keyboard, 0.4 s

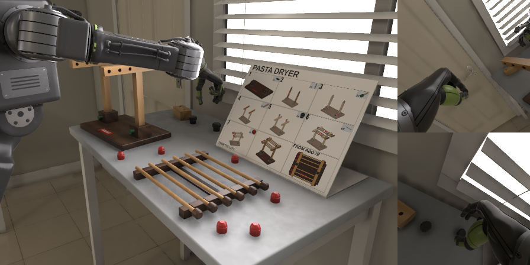R 37 290 1214, -5 100 6, 88 2 47, 49, tips 14 15 124, 23 78 125, 6 79 125, -10 40 66, -21 39 59. L -478 63 1410, 37 91 21, -79 42 -45, 0, tips 14 -45 124, 17 -53 125, 6 -45 63, -10 -43 56, -22 -42 51. Base. Camera 401, 0 33 95, 100 0 0

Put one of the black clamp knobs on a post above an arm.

R> d30 f44 s23 k3 e11 l2
